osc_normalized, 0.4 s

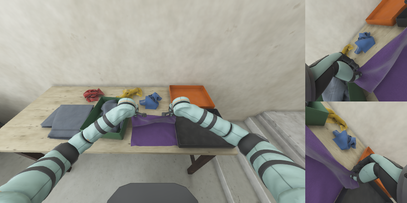R 516 -116 921, -1 0 -100, 100 1 -1, 0, tips 13 34 103, 18 45 105, 3 43 105. L 513 102 919, 0 0 -100, -100 0 0, 0, tips 13 -35 103, 18 -44 105, 4 -43 105. Base. Head 0 40. Camera 116 0 1429, 71 0 -70, 0 -100 0

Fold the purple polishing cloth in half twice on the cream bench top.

[0.198, 0.005, -0.110, 0.000, 0.000, 0.000, 1.00, 0.000, 0.000, 0.000, 0.000, 0.000, 0.000, 0.000, 0.000, 0.000, 0.205, 0.003, -0.115, 0.000, 0.000, 0.000, 1.00, 0.000, 0.000, 0.000, 0.000, 0.000, 0.000, 0.000, 0.000, 0.000, 0.000, 0.000, 0.000, 0.000, 0.000]
